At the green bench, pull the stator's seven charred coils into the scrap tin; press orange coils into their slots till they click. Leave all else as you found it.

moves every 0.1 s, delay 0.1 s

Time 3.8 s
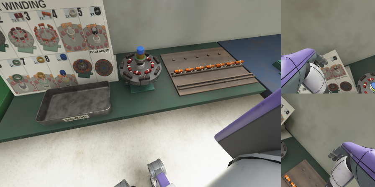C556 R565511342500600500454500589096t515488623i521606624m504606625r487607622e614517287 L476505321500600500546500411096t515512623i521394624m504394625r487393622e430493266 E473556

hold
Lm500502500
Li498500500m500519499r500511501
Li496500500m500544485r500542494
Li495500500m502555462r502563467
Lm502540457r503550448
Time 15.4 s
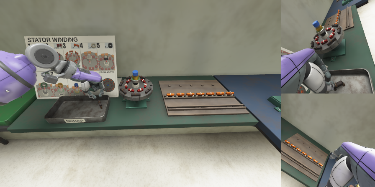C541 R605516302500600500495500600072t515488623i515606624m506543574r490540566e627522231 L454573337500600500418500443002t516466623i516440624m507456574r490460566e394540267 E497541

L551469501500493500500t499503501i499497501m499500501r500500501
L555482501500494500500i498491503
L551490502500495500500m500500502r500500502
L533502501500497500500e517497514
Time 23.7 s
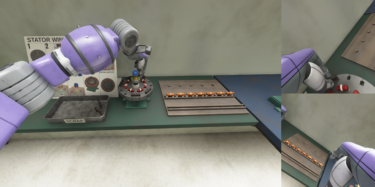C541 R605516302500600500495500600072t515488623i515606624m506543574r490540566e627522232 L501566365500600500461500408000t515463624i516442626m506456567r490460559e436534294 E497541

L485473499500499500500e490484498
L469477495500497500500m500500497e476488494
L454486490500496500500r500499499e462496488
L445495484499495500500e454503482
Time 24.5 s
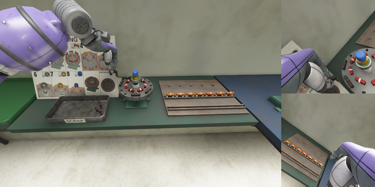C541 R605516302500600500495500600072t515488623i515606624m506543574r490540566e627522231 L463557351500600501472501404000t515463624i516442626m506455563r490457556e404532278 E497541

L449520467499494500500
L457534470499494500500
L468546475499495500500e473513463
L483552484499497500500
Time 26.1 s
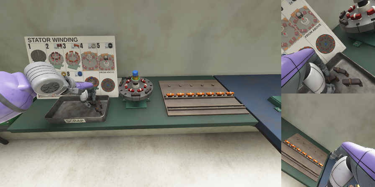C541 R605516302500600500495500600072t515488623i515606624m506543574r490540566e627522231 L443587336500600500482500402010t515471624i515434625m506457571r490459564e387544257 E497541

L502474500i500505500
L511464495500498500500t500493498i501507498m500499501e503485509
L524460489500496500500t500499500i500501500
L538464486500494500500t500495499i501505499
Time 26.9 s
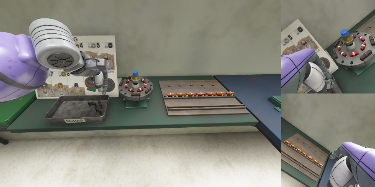C541 R605516302500600500495500600072t515488623i515606624m506543574r490540566e627522231 L472563329500600500496500400002t515466624i516441625m506456574r490460566e403535277 E497541

L558488502500494500500
L549493505500496500500
L538499507500497500500
L523506506
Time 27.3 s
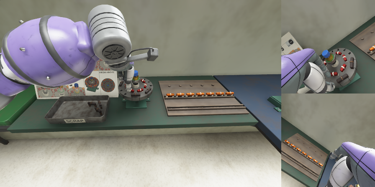C541 R605516302500600500495500600072t515488623i515606624m506543574r490540566e627522231 L493560331500600500504500400006t515468625i516439626m507456575r490460566e422532290 E497541

L510511503
L502509501
L500504500
hold
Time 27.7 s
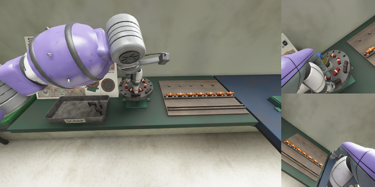C541 R605516302500600500495500600072t515488623i515606624m506543574r490540566e627522231 L496564331500600500504500400006t515468625i516439626m507456575r490460566e425534291 E497541

hold
L499506501
L499512501
L499515501
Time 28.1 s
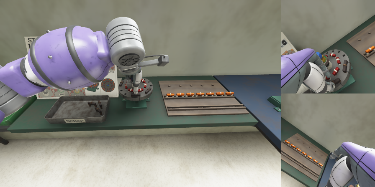C541 R605516302500600500495500600072t515488623i515606624m506543574r490540566e627522231 L495566332500600500504500400006t515468625i516439626m507456575r490460566e425535290 E497541

L499514501t500496500i500503500e498504499
L499510500t500493500i501505500
L499505500i501506500
Lt500498499i500502499
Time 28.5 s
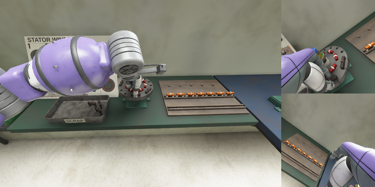C541 R605516302500600500495500600072t515488623i515606624m506543574r490540566e627522231 L495570332500600500504500400001t515465625i516441626m507456575r490460566e424537290 E497541

L500501500500499500500t501487495i502513495m500500498r500500499
Lt502475489i504524489m500500497r500500497
Lt504468485i506531484m500500497
L500499500m500500497r500500497
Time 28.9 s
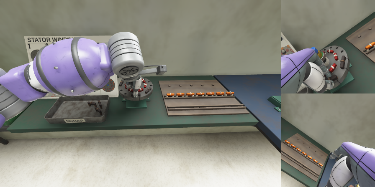C541 R605516302500600500495500600072t515488623i515606624m506543574r490540566e627522231 L495570332500600500505500400000t515463624i516443625m507456572r490460563e424537290 E497541

L500497500m500500497r500500497
L500495501m500500497
L500492501m500500497r500500497
L500487501
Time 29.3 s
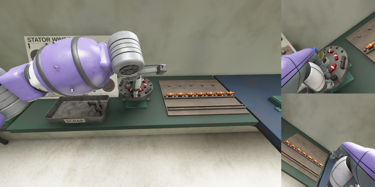C541 R605516302500600500495500600072t515488623i515606624m506543574r490540566e627522231 L495569332500600500505500400000t515463624i516443625m507456568r490460560e424537290 E497541

L500482500m500500497r500499497
L497483498
L491482495m500500497r500499498
L476487488500498500500
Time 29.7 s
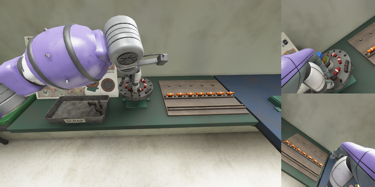C541 R605516302500600500495500600072t515488623i515606624m506543574r490540566e627522231 L493562331500600500505500400000t515463624i516443625m507456565r490459557e423533290 E497541

L461495482500496500500m500499498r500499499e465498483
L449502481500495500500e456501475
L441504483500493500500e450503467
L440507490499492500500e455505464
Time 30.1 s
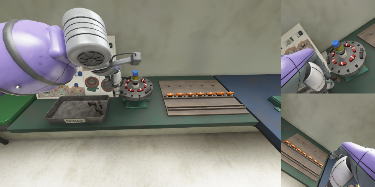C541 R605516302500600500495500600072t515488623i515606624m506543574r490540566e627522231 L473561324500600501513501401000t515463624i516443625m507455563r490458556e405533279 E497541

L440511496499492500500e459506461
L443521500499492500500e464508460
L448532502499493501500e471511462
L467542502500495501500e481513472
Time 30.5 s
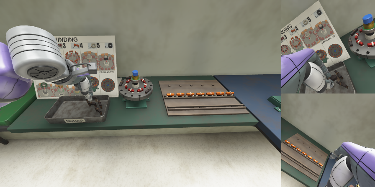C541 R605516302500600500495500600072t515488623i515606624m506543574r490540566e627522231 L447572323500600500525500403000t515463624i516443625m507455563r490458556e389537262 E497541

L484548500500497500500t503476490i504523490
L495541500t501492497i501508497
L499527500t500501500i499500500
L500513500t500501500i499499500
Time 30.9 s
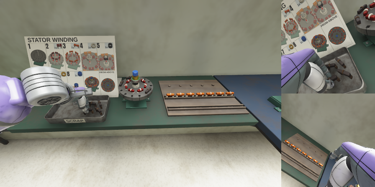C541 R605516302500600500495500600072t515488623i515606624m506543574r490540566e627522231 L444587323500600499527499404002t515465624i516441626m507455563r490458556e387543257 E497541

Lt500501500i500499500
Lt500502500i500498500
Lt500506500i499495500m500500502r500501501
Lt500508500i499492500m500499504r500501505
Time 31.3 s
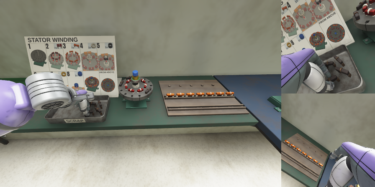C541 R605516302500600500495500600072t515488623i515606624m506543574r490540566e627522231 L444588323500600500527500404006t515468624i516439626m507455564r490458556e387543257 E497541

Lt500505500i499495500m500501505r500501505
Li500498500m499502507r500501506
L500499501r500501505
L500496501m500501504
